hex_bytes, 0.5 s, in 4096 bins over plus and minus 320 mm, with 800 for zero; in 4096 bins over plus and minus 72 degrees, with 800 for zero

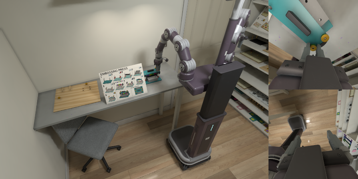R 943 765 1475, 1 100 0, 94 0 34, 94. L 204 976 1465, 0 100 0, 57 0 82, 23. Base. Camera 1094, -3 65 76, 100 5 0

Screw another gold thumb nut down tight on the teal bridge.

80080080080080080000B7FE8008068017FFA08C8B800800800
